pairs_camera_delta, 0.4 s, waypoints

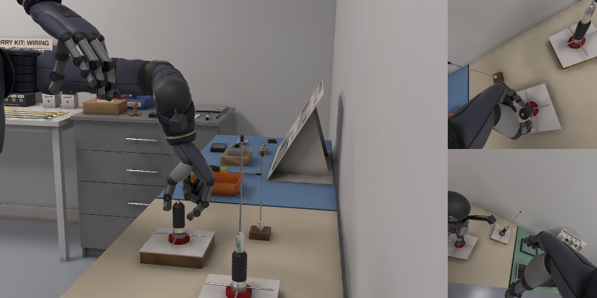R -223 -95 837, -1 97 23, 89 11 -43, 96, tips 15 -12 123, 21 106 124, 4 106 125, -13 107 122, -28 104 102. L -86 119 1047, -43 89 15, -89 -40 -21, 20, tips 15 -22 125, 15 -71 125, 6 -43 74, -10 -40 66, -21 -39 59. Camera 450, 1 -97 -23

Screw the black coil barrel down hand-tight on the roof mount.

R: position x=+0 y=+0 z=+0 | L: position x=-2 y=-1 z=+2 rotation rx=+0.9 ry=-38.3 rz=-9.1 grip=+1 thumb thumb_x=+0 thumb_y=+1 thumb_z=-1 index index_x=+0 index_y=+0 index_z=+0 middle middle_x=+0 middle_y=+0 middle_z=+0 little little_x=+0 little_y=+0 little_z=+0
